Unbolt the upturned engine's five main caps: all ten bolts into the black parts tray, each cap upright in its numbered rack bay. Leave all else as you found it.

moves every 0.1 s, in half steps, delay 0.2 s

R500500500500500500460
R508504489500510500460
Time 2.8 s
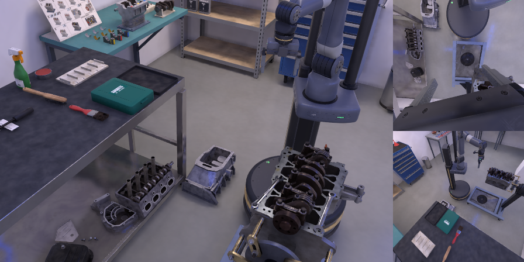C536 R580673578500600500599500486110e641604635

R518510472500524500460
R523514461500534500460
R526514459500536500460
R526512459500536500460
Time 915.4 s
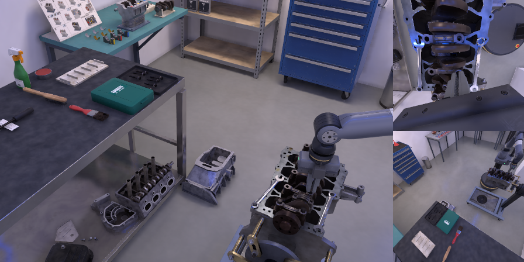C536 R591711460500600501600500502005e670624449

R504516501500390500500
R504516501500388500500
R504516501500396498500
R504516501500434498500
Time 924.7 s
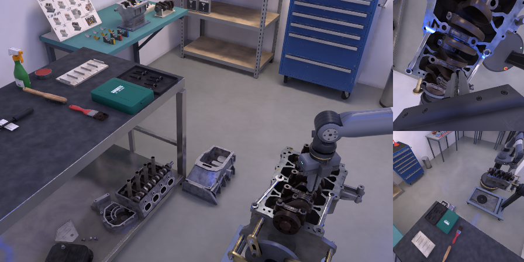C536 R591709460500600500600500505006e670623449

R502498500500612500500
R502498500500612500500
R502498500500610500500
R502500500500608500500
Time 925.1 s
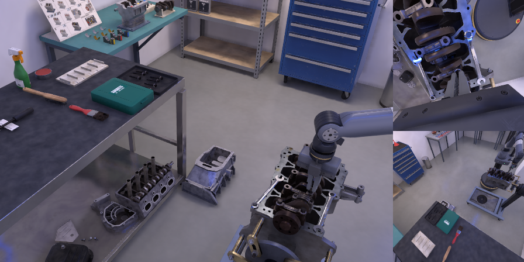C536 R591709459500600500571500430006e670624449

R502500502500608500500
R502498502500610500500
R504498501500610500500
R504500501500612500500
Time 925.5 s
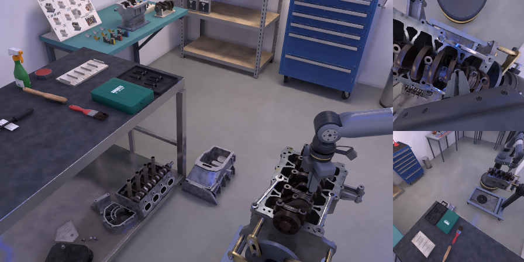C536 R591709460500600500498500400006e670624449

R504500501500610502500
R504498501500610502500
R502496500500610500500
R502498500500608500500
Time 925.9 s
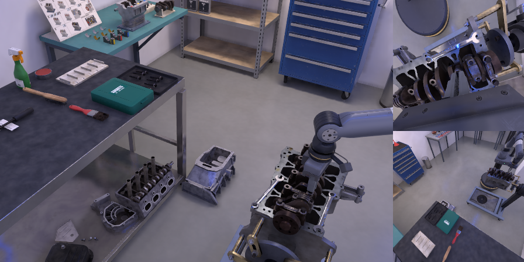C536 R591710460500600500425500434006e671623449

R502500500500610500500
R502498500500610500500
R502498502500610500500
R502498500500610502500
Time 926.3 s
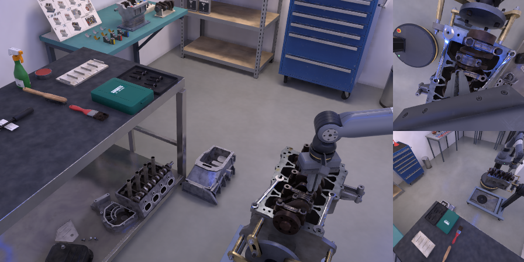C536 R591709459500600500402500519006e670624449

R502498500500610502500
R502498500500610500500
R502500502500610500500
R504500503500602500500
